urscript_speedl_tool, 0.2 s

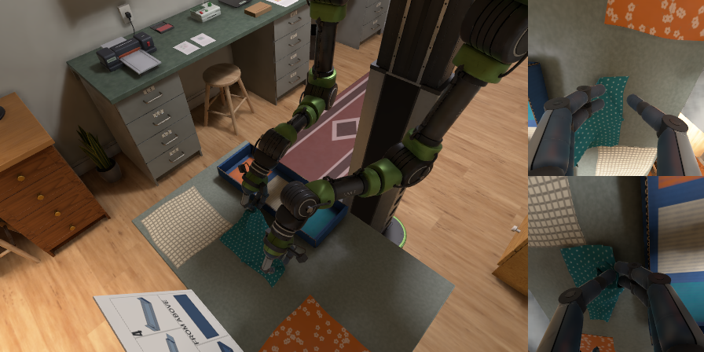R -91 868 599, -12 99 -10, 74 16 65, 0, tips 0 -8 145, 12 6 146, -12 9 147. L -18 852 386, -6 100 -6, -69 -8 -72, 30, tips 0 24 146, 12 -23 147, -12 -23 147. Base. Camera 950, -5 77 64, 100 7 0

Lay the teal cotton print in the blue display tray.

speedl(in_tool([0.010, -0.015, 0.098, -0.21, -0.01, -0.03]), a=5) # right
rq_move(255) # right
set_thumb([0.000, 0.000, 0.000]) # right
set_index([0.000, 0.000, 0.000]) # right
set_middle([0.000, 0.000, 0.000]) # right
speedl(in_tool([-0.027, 0.012, 0.056, 0.20, -0.01, -0.01]), a=5) # left
rq_move(194) # left
set_thumb([0.000, 0.000, 0.000]) # left
set_index([0.000, 0.000, 0.000]) # left
set_middle([0.000, 0.000, 0.000]) # left
set_base([0.000, 0.000, 0.00])
